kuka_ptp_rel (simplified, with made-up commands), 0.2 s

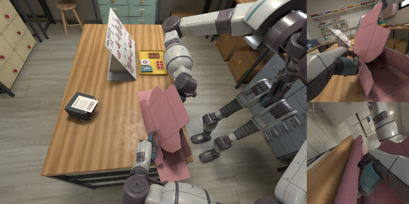R joints 80 46 -83 129 27 -53 5, 576 -1 844, 50 -7 -86, 21 98 4, 83, tips 22 6 153, 29 110 155, 6 109 154. L joints 77 36 -56 77 115 -85 -62, 676 103 854, -38 -24 -89, 8 95 -29, 0, tips 44 -96 117, 41 -137 150, 8 -50 80. Torso joints 458. Base. Camera 774 295 1574, -21 -52 -83, -96 29 6

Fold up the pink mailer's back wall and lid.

R: GRIP(84.5)
L: PTP_REL {A1 0.17, A2 -1.30, A3 -0.53, A4 -3.37, A5 2.47, A6 -2.67, A7 3.08}
